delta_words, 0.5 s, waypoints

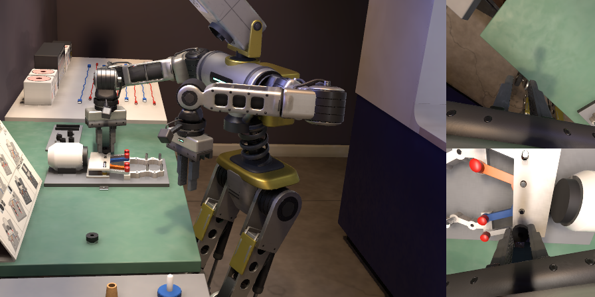R -307 587 1612, 0 100 0, -90 0 -43, 25. L -46 516 1222, 0 100 0, -66 0 75, 26. Base. Camera 1547, 2 33 94, 100 -7 0

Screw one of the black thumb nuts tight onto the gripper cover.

R ccw 44 open 12 B500500500
